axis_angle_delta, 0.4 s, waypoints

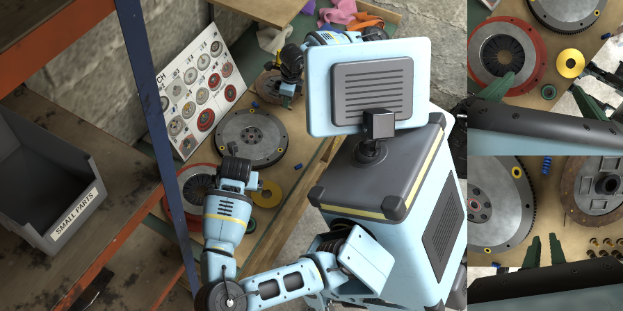R 486 -230 107, 0 0 -100, 25 -97 0, 17. L 422 190 172, 15 -30 -94, -89 -45 0, 110. Base. Camera 89 724 1237, 31 -48 -82, -84 -55 0

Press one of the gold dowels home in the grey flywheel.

right position: -2.9 -8.4 -0.1; rotation: 0.01 0.01 -1.00 8.4; gripper: 2.2
left position: 0.0 0.0 0.0
